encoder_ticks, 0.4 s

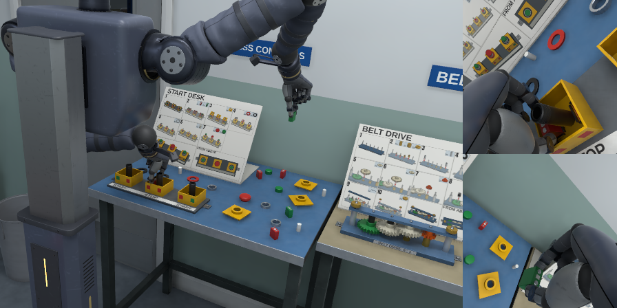R joints -11 128 -11 124 63 -34 69, 461 -418 325, -2 -14 -99, 99 -13 0, 10, tips 15 30 124, 15 63 125, 6 45 63, -10 43 56, -22 42 51. L joints 14 10 -76 109 -25 -100 62, 328 -11 47, 4 23 -97, -100 6 -2, 15, tips 15 -26 124, 16 -68 125, 6 -43 74, -10 -41 66, -21 -39 59. Torso joints 789. Camera -843 -676 700, 88 30 -38, 36 -93 8
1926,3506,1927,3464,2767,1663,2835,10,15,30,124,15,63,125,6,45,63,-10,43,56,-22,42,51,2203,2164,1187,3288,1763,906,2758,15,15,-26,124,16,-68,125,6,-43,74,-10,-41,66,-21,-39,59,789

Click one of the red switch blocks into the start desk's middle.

1928,3507,1927,3466,2767,1662,2837,0,19,66,108,22,28,107,6,45,63,-10,43,56,-22,42,51,2190,2196,1212,3337,1790,940,2771,49,16,-3,125,13,-90,126,6,-43,74,-10,-41,66,-21,-39,59,789
